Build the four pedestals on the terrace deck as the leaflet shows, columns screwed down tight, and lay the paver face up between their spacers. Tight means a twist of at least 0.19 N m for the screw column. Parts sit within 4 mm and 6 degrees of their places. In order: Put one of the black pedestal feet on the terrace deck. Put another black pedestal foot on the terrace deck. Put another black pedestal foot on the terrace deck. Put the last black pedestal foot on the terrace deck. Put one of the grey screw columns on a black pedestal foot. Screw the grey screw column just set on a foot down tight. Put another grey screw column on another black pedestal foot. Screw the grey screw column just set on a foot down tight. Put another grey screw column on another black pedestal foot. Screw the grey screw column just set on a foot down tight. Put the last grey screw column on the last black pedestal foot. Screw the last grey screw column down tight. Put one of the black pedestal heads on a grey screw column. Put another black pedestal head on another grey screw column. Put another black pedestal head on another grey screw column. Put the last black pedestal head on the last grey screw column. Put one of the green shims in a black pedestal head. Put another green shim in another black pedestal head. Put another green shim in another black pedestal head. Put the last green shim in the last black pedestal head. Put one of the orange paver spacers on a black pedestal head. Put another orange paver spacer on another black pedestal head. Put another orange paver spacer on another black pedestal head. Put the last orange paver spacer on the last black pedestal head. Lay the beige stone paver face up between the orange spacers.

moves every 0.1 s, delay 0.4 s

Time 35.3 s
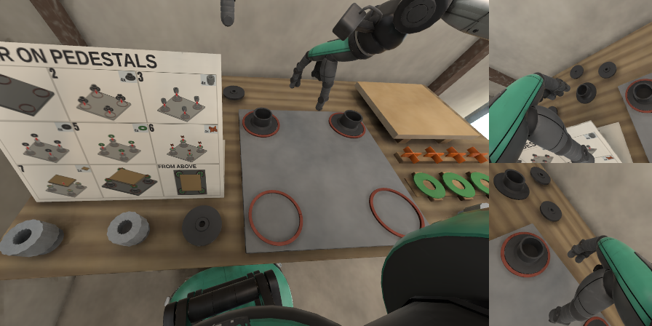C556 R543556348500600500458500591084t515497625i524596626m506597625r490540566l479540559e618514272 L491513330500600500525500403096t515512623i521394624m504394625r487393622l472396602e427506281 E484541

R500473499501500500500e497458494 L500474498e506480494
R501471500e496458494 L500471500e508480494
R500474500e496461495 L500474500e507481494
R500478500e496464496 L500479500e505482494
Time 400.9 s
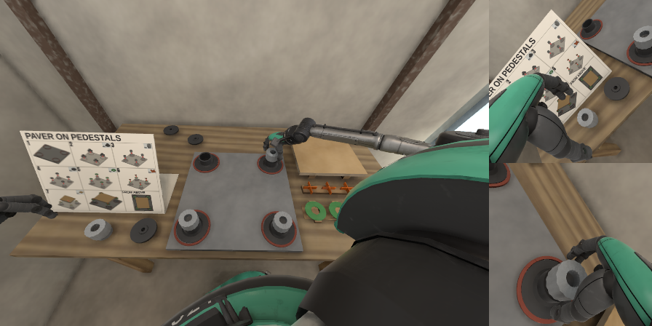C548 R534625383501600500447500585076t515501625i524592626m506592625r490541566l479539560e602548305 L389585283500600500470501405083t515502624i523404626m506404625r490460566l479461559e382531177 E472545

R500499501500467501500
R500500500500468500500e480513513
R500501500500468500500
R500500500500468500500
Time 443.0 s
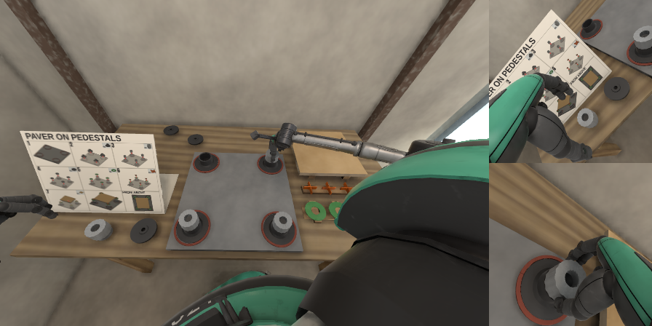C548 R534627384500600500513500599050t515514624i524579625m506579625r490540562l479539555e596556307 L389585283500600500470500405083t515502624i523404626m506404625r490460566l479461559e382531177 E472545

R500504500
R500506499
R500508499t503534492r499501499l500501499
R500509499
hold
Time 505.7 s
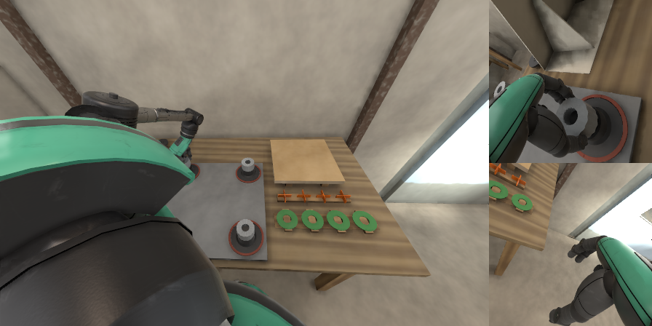C544 R624591239500600501536499593084t515497624i524596625m506596625r490540566l478539559e586514143 L422625393500600500577500564049t516487624i523422625m506423625r490458556l478458551e423539337 E545542

L500503501500519500500
L500503501500519500500
L501503501500519500500
L500503500500519500500
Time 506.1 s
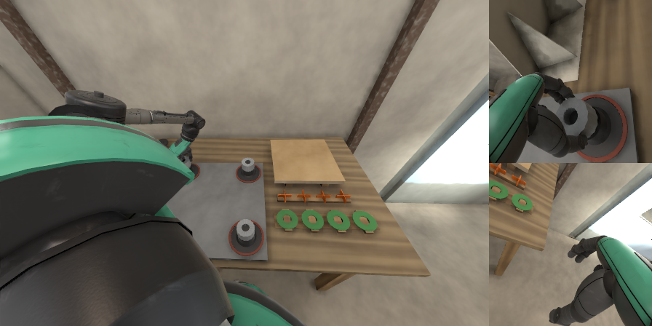C544 R624591239500600501536499593084t515497624i524596625m506596625r490540566l478539559e586514143 L422625393500600500592500540049t515487624i523422625m506423625r490457556l478458551e418537334 E545542

L500503500499520500500
L501502500499520500500e489499490
L501502500500519500500
L501503500500519500500
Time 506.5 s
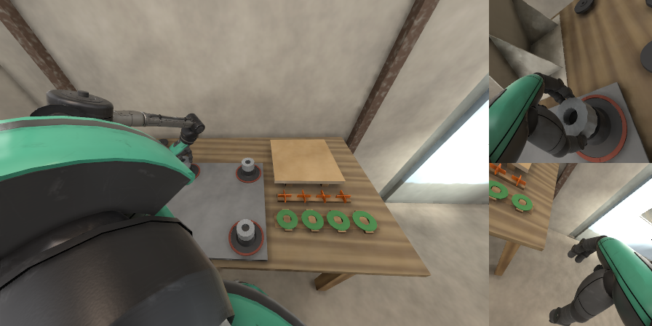C544 R624591239500600501536499593084t515497624i524596625m506596625r490540566l478539559e586514143 L422626393500600500599500514049t515487624i523422625m506422625r490457556l478458551e414535331 E545542

L501503500500519500500
L501503500500519500500e489499488
L501503500500519500500
L501503500500519500500
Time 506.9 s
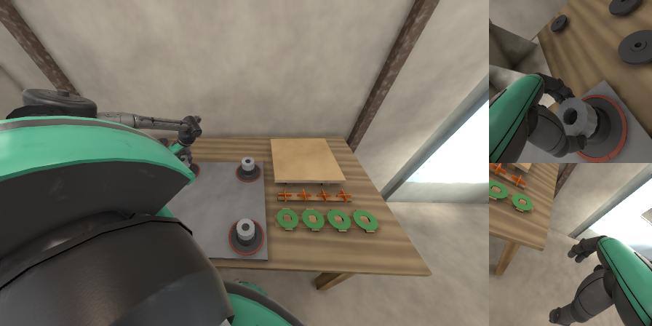C544 R624590239500600501536499593084t515497624i524596625m506596625r490540566l478539559e586514142 L422624392500600500599500486049t515487624i523422625m506422625r490457556l478458551e409533326 E545542

L501503500499520499500
L501502500499520500500e490498488
L501502499500519500500
L501503499500519500500
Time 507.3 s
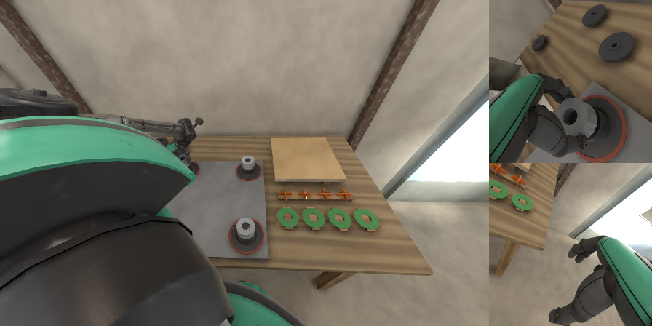C544 R623589238500600501536499593084t515497624i524596625m506596625r490540566l478539559e585513142 L421623392499600500591501459049t514486624i523421625m506422625r490457556l478458551e404531321 E545542

L501503499500519500500
L501502499500519500500
L501502499500519499500
L501502500500520499500e493498489
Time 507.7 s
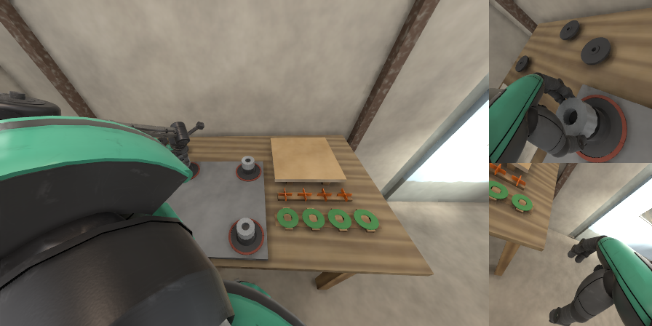C544 R624589239500600501536499593084t515497624i524596625m506596625r490540566l478539559e585513142 L422624392500600500577500436049t514486624i523421625m506422625r490457556l478458551e400530316 E545542

L501502500500519500500
L501502500500519500500
L501502499500519500500
L501502499500519500500
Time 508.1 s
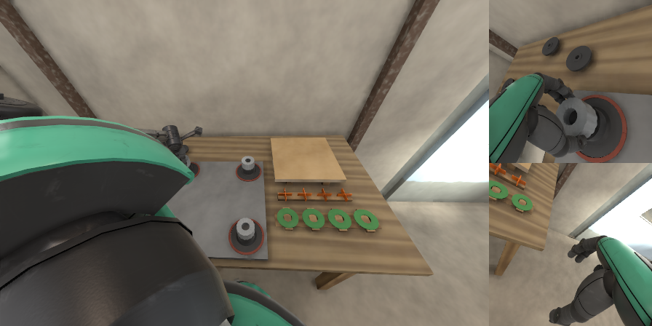C544 R623589239500600501536499593084t515497624i524596625m506596625r490540566l478539559e585513142 L422624392500600500556500417049t514486624i523421625m506422625r490457556l478458551e397528312 E545542

L501502500500518500500
L500502500500516499500
L500502499500513499500
L501502499500510500500
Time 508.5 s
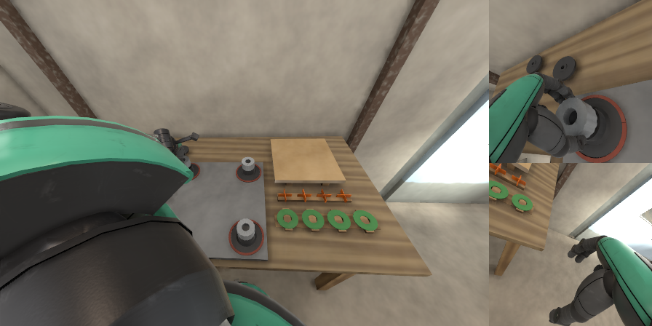C544 R624590239500600501536499593084t515497624i524596625m506596625r490540566l478539559e586514143 L422625393500600500531500405049t514486624i523421625m506422625r490457556l478458551e395527309 E545542

L501502499500506500500
L500502499500503500500
hold
hold
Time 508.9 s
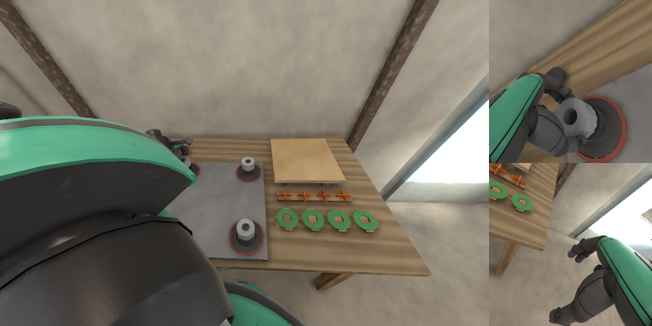C544 R624590239500600501536499593084t515497624i524596625m506596625r490540566l478539559e586514142 L422625393500600501508500400049t513486624i523422625m506422625r490457556l478458551e395525307 E545542

L501501499499500500500t503474495i499514498m500513497
L501500499t501491499i500505499m500504499
Lt500501500i500499500m500499500
L500500500t500501500i500499500m500499500
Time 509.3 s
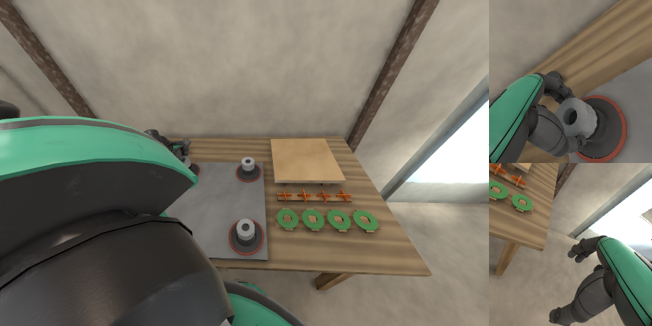C544 R624590239500600501536499593084t515497624i524596625m506596625r490540566l478539559e586514142 L422625393500600501503501400049t513486624i523422625m506422625r490457556l478458551e395524307 E545542

Lt500502500i500499500m500499500
Lt500502500i500498500m500498500
L500499500t500506500i500495500m500495500r500501501l500501501
L500499500t501509500i500490500m500489500r500501502l500501504
